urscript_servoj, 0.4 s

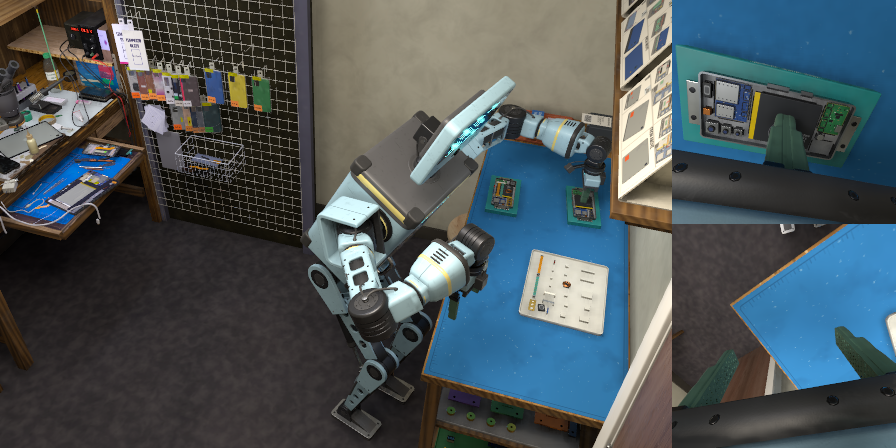R joints 130 51 -77 124 -71 104 -104, 389 -213 1056, 0 0 -100, 0 100 0, 110. L joints 79 86 -54 83 88 -87 21, 418 629 889, 0 0 -100, -42 91 0, 0. Torso joints 396. Base. Camera 850 -1358 2329, -47 60 -65, 79 61 0
servoj([2.2641, 0.8939, -1.3472, 2.1677, -1.2358, 1.8097, -1.8124]) # right
rq_move(0) # right
servoj([1.3819, 1.5016, -0.9413, 1.4572, 1.5333, -1.5270, 0.3714]) # left
rq_move(255) # left
set_torso([0.396])
set_base([0.000, 0.000, 0.0000])

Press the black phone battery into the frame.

servoj([2.2653, 0.8914, -1.3472, 2.1664, -1.2353, 1.8105, -1.8111]) # right
servoj([1.3717, 1.5023, -0.9463, 1.4563, 1.5362, -1.5127, 0.3702]) # left
set_base([0.000, 0.000, 0.0002])
